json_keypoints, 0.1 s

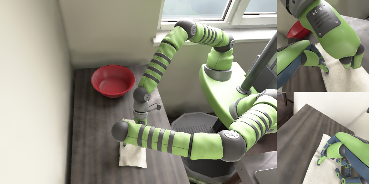R 638 212 827, -1 -8 -100, 18 98 -8, 7, tips 17 25 147, 15 60 143, 6 34 82. L 719 204 827, 2 8 -100, 17 98 8, 7, tips 16 -24 147, 15 -59 143, 6 -34 81. Camera 802 678 1703, -18 -66 -73, -98 18 7
{"right": {"points": [640.1, 221.2, 946.2, 636.1, 198.8, 827.6, 640.9, 225.1, 825.5], "thumb": [16.9, 25.2, 146.5], "index": [15.5, 60.3, 143.4], "middle": [6.0, 33.6, 81.7]}, "left": {"points": [716.1, 194.6, 946.2, 721.0, 216.9, 827.6, 716.3, 190.3, 825.5], "thumb": [16.4, -24.5, 146.5], "index": [15.5, -59.5, 143.4], "middle": [6.1, -33.6, 81.2]}}

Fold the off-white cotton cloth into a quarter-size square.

{"right": {"points": [640.4, 221.2, 941.5, 635.9, 197.3, 823.0, 641.3, 226.3, 820.7], "thumb": [13.9, 19.2, 145.5], "index": [15.3, 60.5, 144.4], "middle": [6.1, 33.6, 81.7]}, "left": {"points": [716.3, 195.7, 942.1, 721.4, 220.9, 823.8, 715.8, 189.1, 821.2], "thumb": [13.3, -19.5, 146.6], "index": [14.5, -61.0, 144.3], "middle": [6.9, -33.4, 80.7]}}
